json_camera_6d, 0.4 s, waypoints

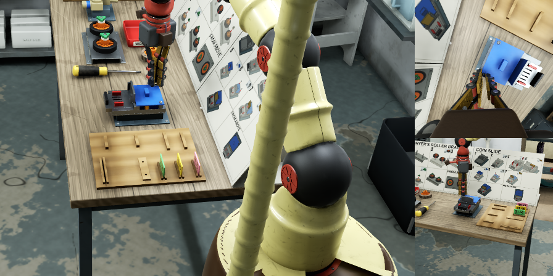R -148 -166 1933, -10 80 59, -77 32 -55, 8. Base. Camera 1113, 10 -80 -60
{"arm": {"position": [-0.148, -0.166, 1.933], "rotation": [0.631, 0.511, -0.584, -0.770, 0.317, -0.554], "gripper": 0.008}, "base": [0.000, 0.000, 0.000]}

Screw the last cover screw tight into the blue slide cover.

{"arm": {"position": [-0.148, -0.166, 1.933], "rotation": [0.637, 0.509, -0.578, -0.765, 0.327, -0.555], "gripper": 0.023}, "base": [0.000, 0.000, 0.000]}
